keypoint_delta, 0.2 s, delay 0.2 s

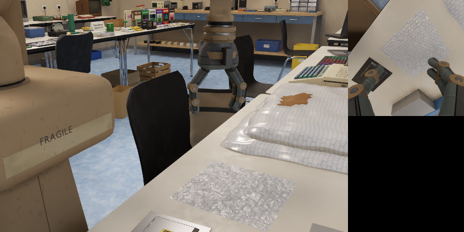R 82 206 674, -1 100 0, 94 1 33, 69, tips 0 -43 123, 10 41 124, -10 41 124. Camera 1122, 0 32 95, 100 0 0

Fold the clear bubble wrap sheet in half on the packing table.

R507508502494501503508499500t500498499i500504499m500504499
